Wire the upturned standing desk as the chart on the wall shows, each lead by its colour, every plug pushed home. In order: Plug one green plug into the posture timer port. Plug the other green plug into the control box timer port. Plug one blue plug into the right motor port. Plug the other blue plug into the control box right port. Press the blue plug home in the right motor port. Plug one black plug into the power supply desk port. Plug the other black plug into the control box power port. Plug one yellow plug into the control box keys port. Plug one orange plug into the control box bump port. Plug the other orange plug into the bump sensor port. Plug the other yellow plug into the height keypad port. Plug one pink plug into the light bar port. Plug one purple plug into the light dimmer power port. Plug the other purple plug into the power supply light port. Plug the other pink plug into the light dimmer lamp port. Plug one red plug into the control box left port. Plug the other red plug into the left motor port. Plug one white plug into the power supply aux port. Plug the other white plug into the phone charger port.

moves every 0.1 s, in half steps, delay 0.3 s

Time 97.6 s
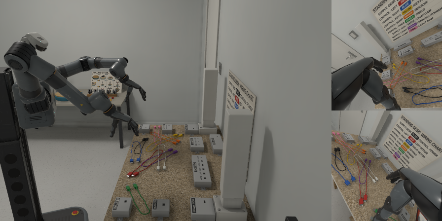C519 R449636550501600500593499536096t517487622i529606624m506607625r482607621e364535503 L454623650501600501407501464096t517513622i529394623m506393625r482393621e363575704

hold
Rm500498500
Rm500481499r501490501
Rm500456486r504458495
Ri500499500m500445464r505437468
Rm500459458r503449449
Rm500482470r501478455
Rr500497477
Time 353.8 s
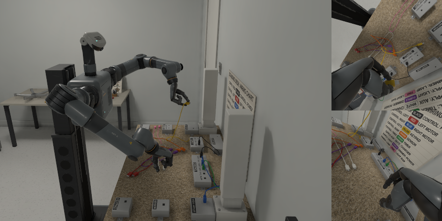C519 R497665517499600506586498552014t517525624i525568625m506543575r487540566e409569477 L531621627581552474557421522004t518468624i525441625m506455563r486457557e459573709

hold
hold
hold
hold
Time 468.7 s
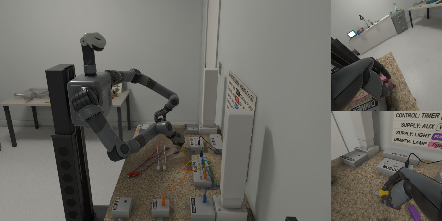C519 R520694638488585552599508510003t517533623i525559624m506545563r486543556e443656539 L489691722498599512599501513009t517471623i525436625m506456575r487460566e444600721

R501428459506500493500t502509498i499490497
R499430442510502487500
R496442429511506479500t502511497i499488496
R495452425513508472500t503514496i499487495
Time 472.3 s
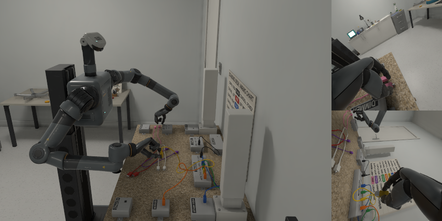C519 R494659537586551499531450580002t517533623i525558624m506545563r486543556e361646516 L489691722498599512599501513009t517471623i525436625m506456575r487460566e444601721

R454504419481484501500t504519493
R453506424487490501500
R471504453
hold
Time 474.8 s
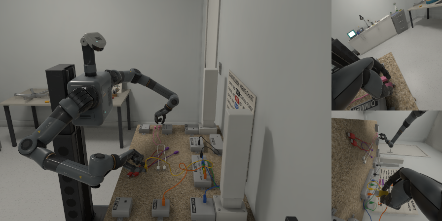C519 R475660506586550503511474596003t518532624i525559625m506545563r486543556e354635510 L489691722498599512599501513009t517471623i525436625m506456575r487460566e444600721

R439552457t502515495i499486494
R451564474t503517495i499484494
R467566487t503518494i498483493
R483556496t504519494i499482492
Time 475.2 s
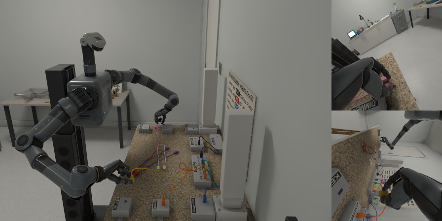C519 R461667493587550504511474596003t518532623i525558624m506545563r486543556e349633514 L489691722498599512599501513009t517471623i525436625m506456575r487460566e444600721

R494542500t503513496i499487495
R500524500t503508498i499492497
R500508500
hold
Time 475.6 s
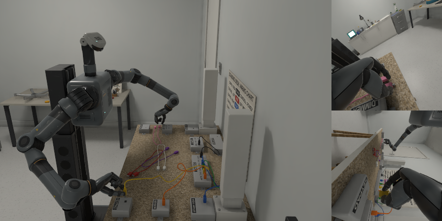C519 R455680491587550504511474596002t517533623i524558624m506545563r486543556e349635517 L489691722498599512599501513009t517471623i525436625m506456575r487460566e444600721

hold
hold
hold
hold
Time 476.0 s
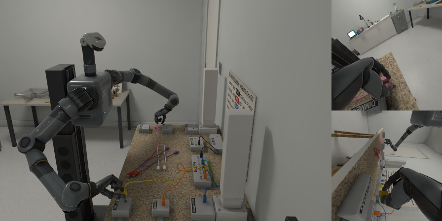C519 R455682491586550504511474596003t517532624i525559625m506545563r486543556e350636517 L489691722498599512599501513009t517471623i525436625m506456575r487460566e444600721

R500502500500498500500
R499504498501498497500
R501506497503496497500
R499508498503496497500
R500508500500496496500
R500508500500498496500
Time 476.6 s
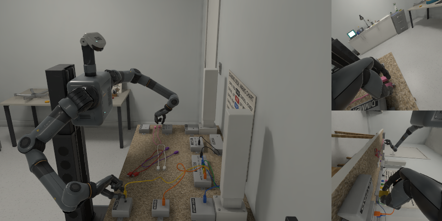C519 R455682491586550504510474596003t517532624i525559625m506545563r486543556e350636516 L489691722498599512599501513009t517471623i525436625m506456575r487460566e444600721

hold
hold
hold
R499502498500498500500
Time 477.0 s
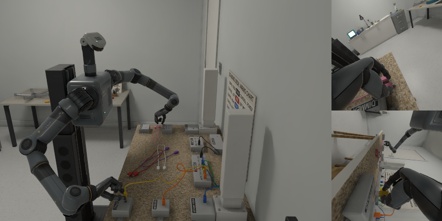C519 R455684490588547507507472596003t517532624i525559625m506545563r486543556e352638516 L489691722498599512599501513009t517471623i525436625m506456575r487460566e444600721

R499504498500496500500
R499506498
R498506501
R498504501
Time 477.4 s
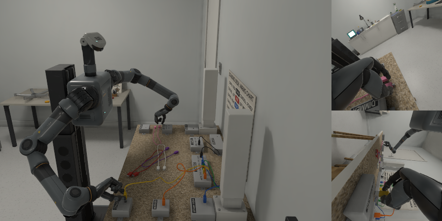C519 R455684490588547508506472596003t517532624i525559625m506545563r486543556e352638516 L489691722498599512599501513009t517471623i525436625m506456575r487460566e444600721

R500504500
hold
R500502500
hold
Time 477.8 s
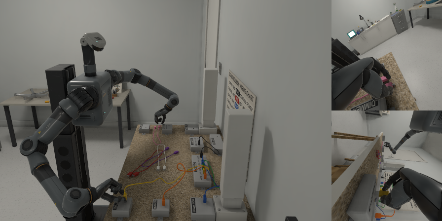C519 R455685490588547509505472596003t517532624i525559625m506545563r486543556e353638515 L489691722498599512599501513009t517471623i525436625m506456575r487460566e444600721

hold
R500504500
R501508497t503513496i499487495e506508504
R501510497t503515496i499485494
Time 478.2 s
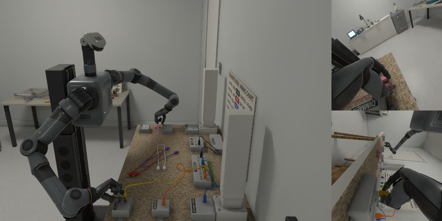C519 R455685490588547509505472596003t517532624i525559625m506545563r486543556e353638515 L489691722498599512599501513009t517471623i525436625m506456575r487460566e444600721

R500510496t504517494i499482492
R500510496t504520493i498478490
R502512495t505523491i498475488
R502512495t505526490i498472486
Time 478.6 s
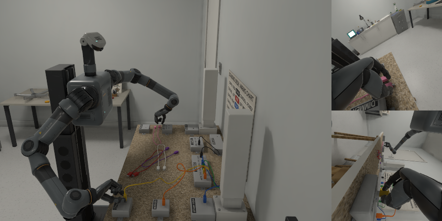C519 R455686490588546509505472596002t517533623i525559625m506545563r486543556e354639516 L489691722498599512599501513009t517471623i525436625m506456575r487460566e444600721

R502512495t506528488i498469483
R502514493t507529487i498468482
R503516490
R503518490
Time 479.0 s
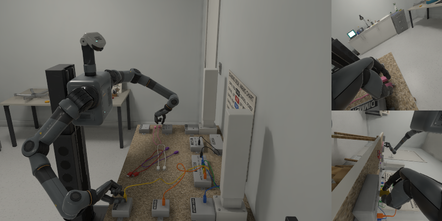C519 R455687490588546509504472596001t516535623i525559625m506545563r486543556e355640515 L489691722498599512599501513009t517471623i525436625m506456575r487460566e444600721

R503520490
R503522492
R503518492
Rt505528487i497468483
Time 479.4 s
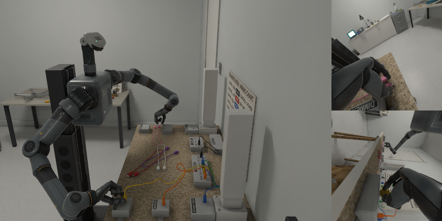C519 R455688490588546510504472596000t516536622i525560625m506545563r486543556e355640515 L489691723498599512599501513009t517471623i525436625m506456575r487460566e444600721

hold
hold
hold
hold
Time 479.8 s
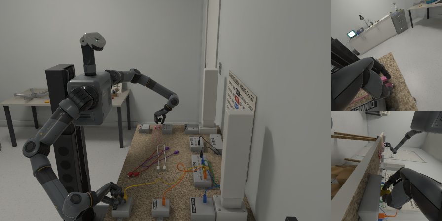C519 R455689490588546510504472596000t514537622i525560625m506545563r486543556e356640515 L489691723498599512599501513009t517471623i525436625m506456575r487460566e444600721

R502508495
R503504497
R504502499
hold
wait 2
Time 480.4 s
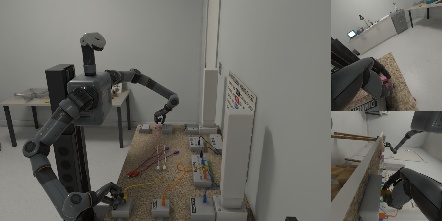C519 R455689490588546510505472596000t513537622i525560625m506545563r486543556e355640515 L489691722498599512599501513009t517471623i525436625m506456575r487460566e444600721

R504500499t504514495i498483493
R502498499t500501500i500499500
Rt500499500i500501500
Rt500499500i500501500
R503500501500500500500t500499499i500501499
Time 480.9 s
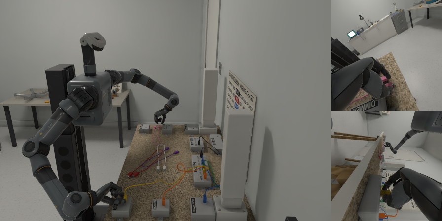C519 R455689490588547509505472596000t514536622i525561625m506545563r486543556e355640516 L489691722498599512599501513009t517471623i525436625m506456575r487460566e444600721

Rt500498500i500502500
Rt501493501i500504500m500499504r500499504
Rt503492501m500500506r500499505
Rt503495501i500501500m500500506r500499505
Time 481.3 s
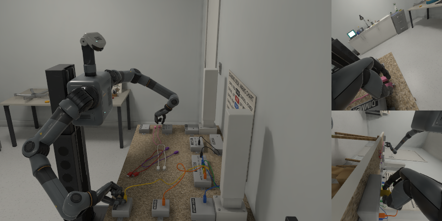C519 R455689490588547509505472596003t513534622i525563625m506545563r486543556e355640516 L489691722498599512599501513009t517471623i525436625m506456575r487460566e444600721

Rm500500506r500499505 L500506500
Rm500500505r500499505 L500512500
Rm500500504r500499504 L500516500
L500518500
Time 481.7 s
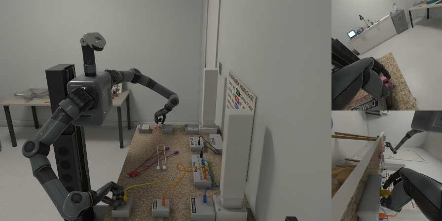C519 R455689490588547509505472596011t516527623i525566625m506544569r487541561e355640516 L489691722498599512599501513009t517471623i525436625m506456575r487460566e444600721

Rr500500501 L500516500
Rm500500501 L500514500
L499508498
L498504494
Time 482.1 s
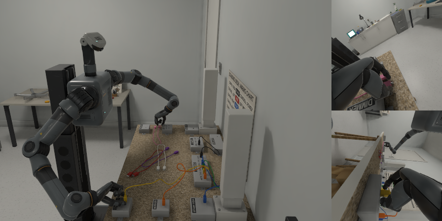C519 R455689490588547509505472596011t517527623i525566625m506544574r487540566e355640516 L489694722498599512599501513009t517471623i525436625m506456575r487460566e445602720

L497500493
L498500490
L498500490
L498500490
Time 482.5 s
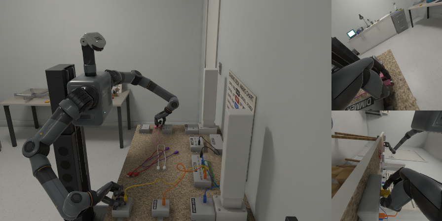C519 R455689490588547509505472596011t517527623i525566625m506544575r487540566e355640516 L489696722498599512599501513009t517471623i525436625m506456575r487460566e445603719

L499500492
L499500492
hold
hold
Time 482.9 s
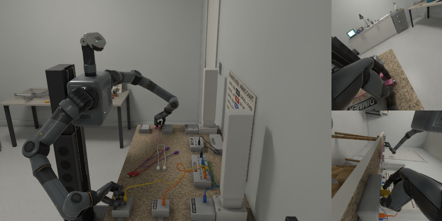C519 R455689490588547509505472596011t517527623i525566625m506544575r487540566e355640516 L488696720498599512599501513009t517471623i525436625m506456575r487460566e445603720

hold
L498502501t500496500i500505500
hold
Lt500495500i499505500
Lt500495500i499506500
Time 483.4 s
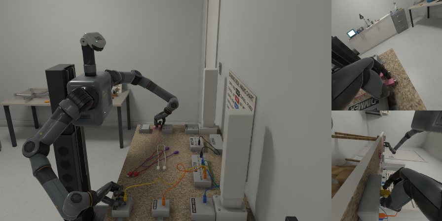C519 R455689490588547509505472596011t517527623i525566625m506544575r487540566e355640516 L488696718498599512599501513009t517471623i525436625m506456575r487460566e445603720

Lt501496499i500504499
Lt501490497i499510496m500500497r500500498
L500500500t502485494i499514493r500500497
L500490500t502484495i499514494m500500497
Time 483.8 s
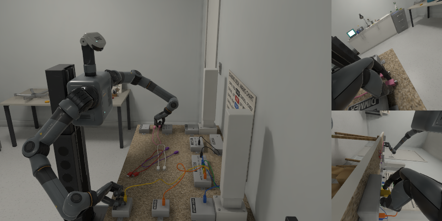C519 R455689490588547509505472596011t517527623i525566625m506544575r487540566e355640516 L488696719498599512599501513004t517469624i525441626m506456575r487460566e445603720

L502476499t503484495i499515494m500500497r500500497
L503464497502500499500m500500497r500500497
L503458497504500500500m500500497
L504456494507498502500m500500497r500500497
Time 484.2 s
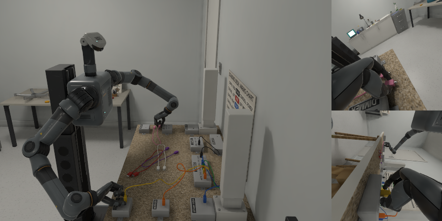C519 R455689490588547509505472596011t517527623i525566625m506544575r487540566e355640516 L488695719498599512599501513002t515467623i525442624m506456572r487459564e445603720

L509458490508496499500e504474500
L509460486513496499500m500500497r500499497
L512462482515496499500
L517466478517494500500
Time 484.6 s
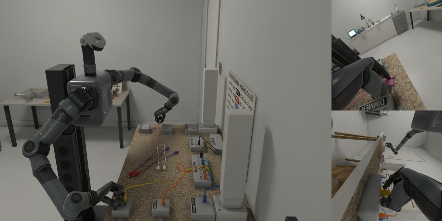C519 R455689490588547509505472596011t517527623i525566625m506544575r487540566e355640516 L489687718498599515599500513002t515467623i525442625m506456568r487459560e444598721

L520470475522494500500t505485495m500499498r500499499
L521482471523494500500
L523492472525492499500
L524506474523492500500
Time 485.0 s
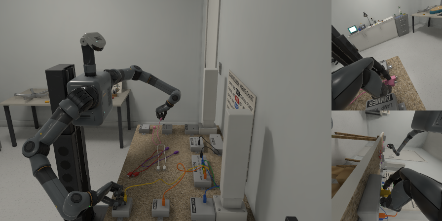C519 R455689490588547509505472596011t517527623i525566625m506544575r487540566e355640516 L492678714498596527599497517002t515467623i525442625m506456565r487458558e446595720

L523516476523492498500
L518526480519494499500
L515528483515496499500
L509526490508498499500
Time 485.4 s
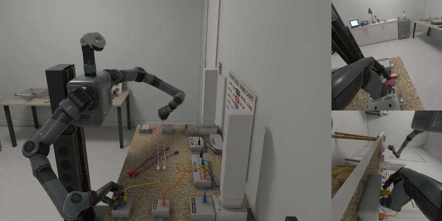C519 R455689490588547509505472596011t517527623i525566625m506544575r487540566e355640516 L497676708497590544597493521002t515467623i525442625m506455564r486458557e453597716

L507518495504498499500
L502510499
hold
hold
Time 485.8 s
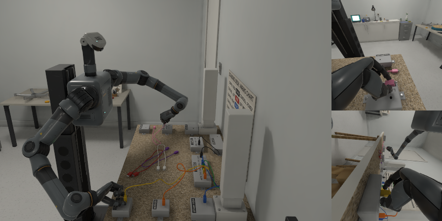C519 R455689490588547509505472596011t517527623i525566625m506544575r487540566e355640516 L499681705496585552597490523002t515467623i525442625m506455564r486458557e459602710

hold
L501508497504500500500t506487497i499514495r500499499
L503514497508500499500t505489497i499512496
L504516499506500500500t505490497i499511496
L502512499t504490497
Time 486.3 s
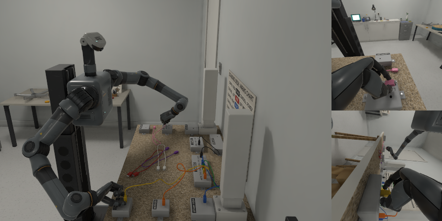C519 R455689490588547509505472596011t517527623i525566625m506544575r487540566e355640516 L499682705496585552597490524002t515467623i525442625m506455564r486458557e459603710

L500510500i499510497
L498508501t503491498
L498506501i499509497
L500506500
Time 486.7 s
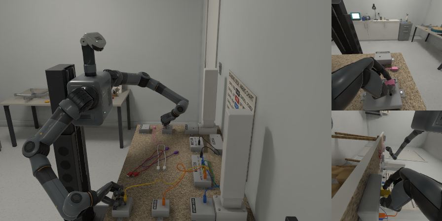C519 R455689490588547509505472596011t517527623i525566625m506544575r487540566e355640516 L500685705496583556597489524003t517468623i525441625m506455564r486457556e461605708

hold
L499506498t502491498
hold
Li499508497
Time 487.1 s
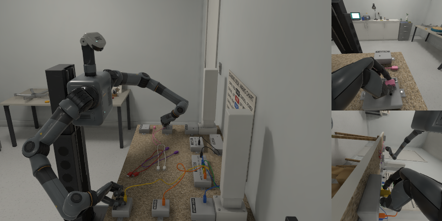C519 R455689490588547509505472596011t517527623i525566625m506544575r487540566e355640516 L500687705496583556597489523003t517468624i525441625m506455564r486457556e461605708

Lt501492498
R500498500
hold
L500502500503500501500
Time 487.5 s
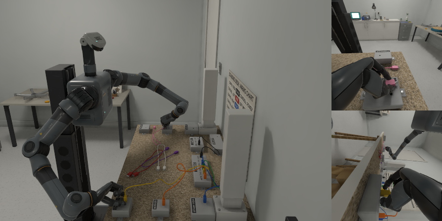C519 R455689490588547509505472596011t517527623i525566625m506544575r487540566e355640516 L500687705496583556597489523003t518468624i524442625m506455564r486457556e461605708

L500504500507500502500
L500504500509500501500
L500504500511500500500
L500504500511500500500
L500504500509500501500
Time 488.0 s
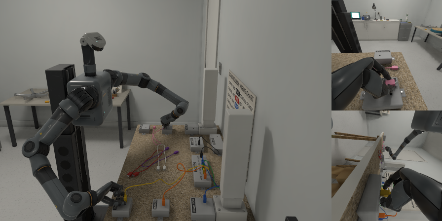C519 R455689490588547509505472596011t517527623i525566625m506544575r487540566e355640516 L500687705496582557597489523003t518468624i524442625m506455564r486457556e461606707

hold
hold
Lt500492498
Lt500489497i499510496r500501501
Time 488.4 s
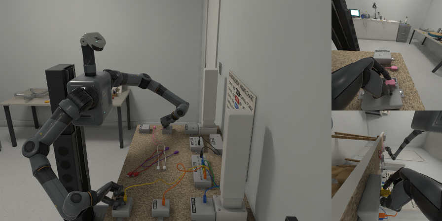C519 R455689490588547509505472596011t517527623i525566625m506544575r487540566e355640516 L500687704496577563597487522003t518468624i524442625m506455564r486457556e463607705

Lt501483494i499516493m500500501
Lt501480493i498518492
Lt502480493m500500499
L500504500m500500499
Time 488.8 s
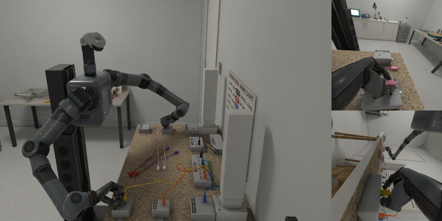C519 R455689490588547509505472596011t517527623i525566625m506544575r487540566e355640516 L500687704496577564597487522003t517468624i524442625m506455564r486457556e463607705

hold
hold
L497492499499500496500
L497478497496500491500
R500500500 L496458495494498483500
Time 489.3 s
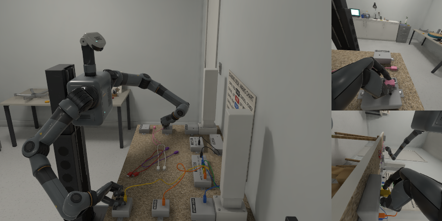C519 R455689490588547509505472596011t517527623i525566625m506544575r487540566e355640516 L500687705496577564597486522002t517467623i524442624m506455563r486458557e463607705

L493444492492496479500
L493432488491496476500
L494428483490494474500
L493426481490494474500
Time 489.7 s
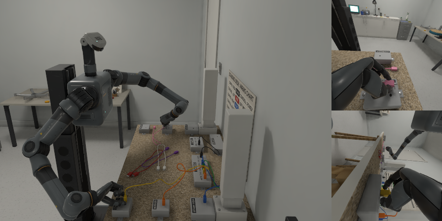C519 R455689490588547509505472596011t517527623i525566625m506544575r487540566e355640516 L500684704500578562596482522001t514466623i524443624m506455563r486458557e460602709

L491426482491494476500
L490428480491492478500t507482494i499518492r500499499
L490428478492492479500
L491428476492492479500
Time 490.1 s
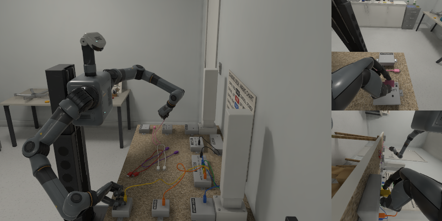C519 R455689490588547509505472596011t517527623i525566625m506544575r487540566e355640515 L498668700515581556589464528001t514466623i524443624m506455563r486458557e450592718

L492428473492492479500
L492430473490492480500
L492430473491492482500
L494430472491492482500
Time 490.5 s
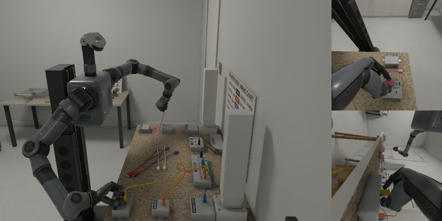C519 R455689490588547509505472596011t517527623i525566625m506544575r487540566e355640515 L496653695526581552580452535001t515466623i524442624m506455563r486457556e441583722

L493432471491492482500
L492432469492492484500
L492432469490492485500
L490432469490492485500
